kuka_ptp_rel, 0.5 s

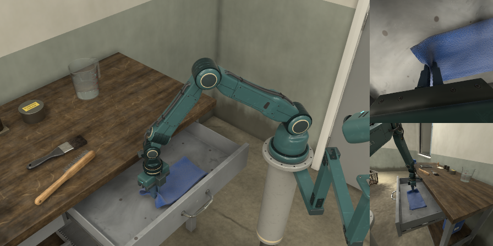R joints -7 52 100 0 28 52, 476 57 34, -1 0 -100, -71 -71 0, 7. Camera 411 976 1083, -4 -78 -62, -100 5 0

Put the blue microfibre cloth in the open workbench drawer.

PTP_REL {A1 -0.59, A2 1.08, A3 -1.22, A4 0.24, A5 -0.06, A6 0.35}
GRIP(33.4)
